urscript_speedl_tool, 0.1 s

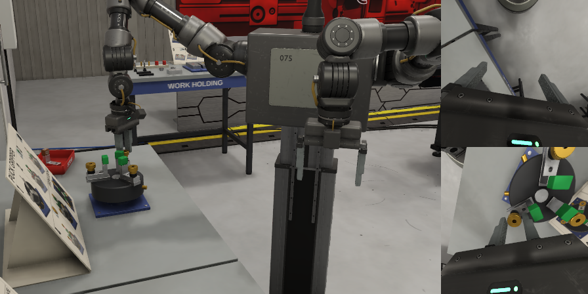R -295 506 1418, 0 100 0, -43 0 -90, 33. L 234 395 952, 0 100 0, 97 0 -25, 110. Base. Camera 651, 0 33 94, 100 -1 0

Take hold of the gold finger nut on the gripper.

speedl(in_tool([0.000, 0.000, 0.000, 0.00, 0.00, -0.04]), a=5) # right
rq_move(255) # right
speedl(in_tool([0.000, 0.000, 0.000, 0.00, 0.00, 0.00]), a=5) # left
rq_move(0) # left
set_base([0.000, 0.000, 0.00])
